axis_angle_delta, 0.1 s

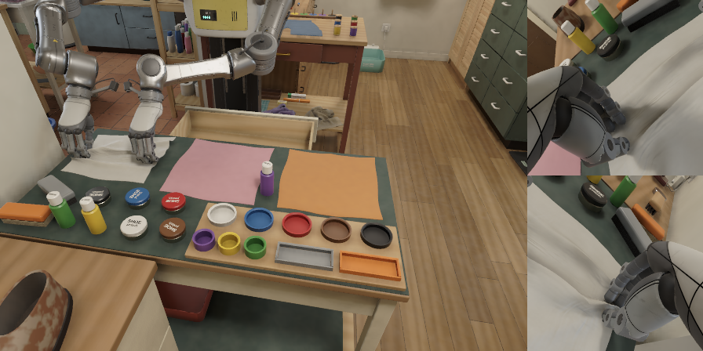R 784 -246 816, 2 -6 -100, 100 8 2, 9, tips 17 41 133, 24 66 134, 6 67 135, -11 63 132. L 780 -57 816, 2 7 -100, -100 3 -2, 16, tips 16 -37 134, 25 -69 135, 6 -69 135, -11 -64 131. Base. Camera 1505 383 1376, -77 -12 -63, -15 99 0

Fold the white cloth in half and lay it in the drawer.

right position: -0.1 0.0 -0.3; rotation: -0.58 -0.81 0.01 0.6; gripper: 1.6; thumb: -0.1 -0.6 0.2; index: 0.0 0.2 0.1; middle: 0.0 0.0 0.0; ring: 0.0 0.2 0.0
left position: 0.0 0.0 -0.2; rotation: 0.19 0.98 0.00 1.7; gripper: 2.0; thumb: -0.1 0.4 0.0; index: 0.0 0.0 0.0; middle: 0.0 -0.1 0.0; ring: 0.0 -0.3 0.0
base: 0.0 0.0 0.0
